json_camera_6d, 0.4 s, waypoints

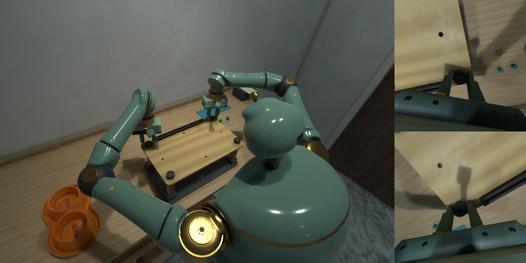R 75 -69 992, -7 74 67, -97 11 -23, 30. L -202 50 826, -8 74 67, -98 5 -17, 30. Base. Camera 772, 8 -74 -67
{"right": {"position": [0.075, -0.069, 0.992], "rotation": [0.247, 0.660, -0.709, -0.966, 0.112, -0.233], "gripper": 0.030}, "left": {"position": [-0.202, 0.050, 0.826], "rotation": [0.157, 0.670, -0.726, -0.984, 0.048, -0.169], "gripper": 0.030}, "base": [0.000, 0.000, 0.000]}

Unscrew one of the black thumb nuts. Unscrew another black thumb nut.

{"right": {"position": [0.075, -0.069, 0.992], "rotation": [-0.256, 0.628, -0.735, -0.964, -0.225, 0.143], "gripper": 0.045}, "left": {"position": [-0.202, 0.050, 0.827], "rotation": [-0.340, 0.608, -0.717, -0.937, -0.283, 0.205], "gripper": 0.045}, "base": [0.000, 0.000, 0.000]}
